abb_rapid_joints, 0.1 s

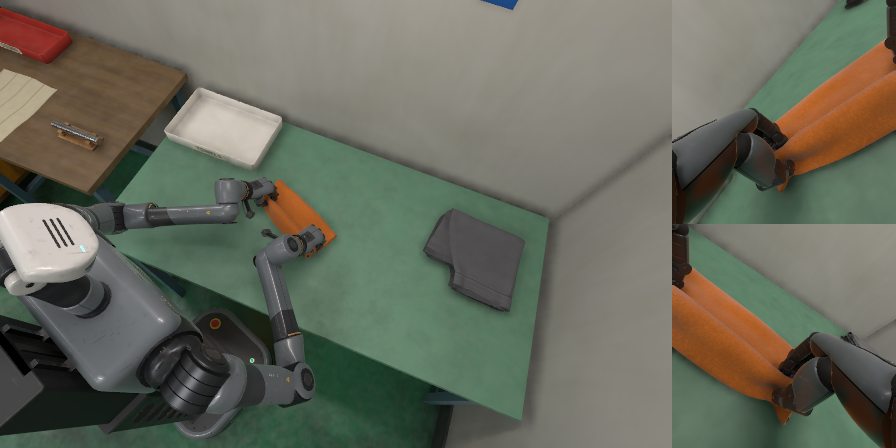R joints 19 33 -51 110 -3 -75 67, 540 -86 23, 9 0 -100, 99 -7 9, 12, tips 16 30 123, 24 58 125, 6 60 124, -13 53 121. L joints 13 32 -39 109 4 -67 48, 557 131 22, 8 0 -100, -100 7 -8, 10, tips 18 -36 121, 25 -63 125, 6 -64 125, -14 -58 122. Torso joints 661. Base. Camera 177 -403 1162, 38 24 -90, 65 -75 8
T_ROB_R: MoveAbsJ [19.2,32.6,-51.1,109.7,-2.6,-75.0,66.9], vmax, fine, tool0;
T_ROB_R: g_MoveTo 12.1;
T_ROB_R: Set_thumb [16.3,30.0,123.3];
T_ROB_R: Set_index [24.5,57.7,124.6];
T_ROB_R: Set_middle [5.6,59.6,124.4];
T_ROB_R: Set_ring [-13.1,53.5,121.4];
T_ROB_L: MoveAbsJ [13.1,32.1,-39.3,109.5,3.6,-67.5,47.9], vmax, fine, tool0;
T_ROB_L: g_MoveTo 10.5;
T_ROB_L: Set_thumb [18.4,-36.5,121.2];
T_ROB_L: Set_index [25.0,-63.4,124.8];
T_ROB_L: Set_middle [5.6,-63.5,124.8];
T_ROB_L: Set_ring [-13.5,-57.9,121.8];
Set_torso [660.8];
Set_base [0.0,0.0,0.0];

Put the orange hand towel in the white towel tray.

T_ROB_R: MoveAbsJ [19.1,32.5,-51.2,108.9,-2.3,-74.7,66.9], vmax, fine, tool0;
T_ROB_R: g_MoveTo 0.0;
T_ROB_R: Set_thumb [20.1,59.3,112.3];
T_ROB_R: Set_index [23.5,40.8,117.7];
T_ROB_R: Set_middle [5.6,48.8,120.6];
T_ROB_R: Set_ring [-13.2,51.8,120.4];
T_ROB_L: MoveAbsJ [13.2,32.0,-39.5,108.6,4.1,-67.4,47.8], vmax, fine, tool0;
T_ROB_L: g_MoveTo 0.1;
T_ROB_L: Set_thumb [20.2,-56.7,113.0];
T_ROB_L: Set_index [24.0,-45.7,118.7];
T_ROB_L: Set_middle [5.6,-53.6,120.8];
T_ROB_L: Set_ring [-13.7,-56.2,121.3];
Set_base [0.1,0.0,0.0];
